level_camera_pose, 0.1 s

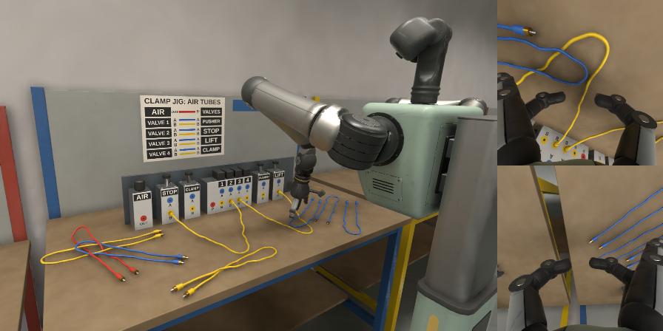R 637 342 1346, -5 100 8, -83 0 -56, 24, tips 0 -22 129, 23 100 132, 0 20 130, -23 99 132. L 204 463 1077, -8 98 17, -39 13 -91, 40, tips 0 30 129, 23 -100 132, 0 -28 130, -23 -103 129. Base. Camera 527, 1 25 97, 100 -4 0
R659586586495600508417500444024t500500500i500500500m500500500r500500500 L551616519492598517461513409040t500500500i500500500m500500500r500500500 B500500500

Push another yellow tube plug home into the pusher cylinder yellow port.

Ri500504497r500504496 L551611519492598517461512409041i500497497
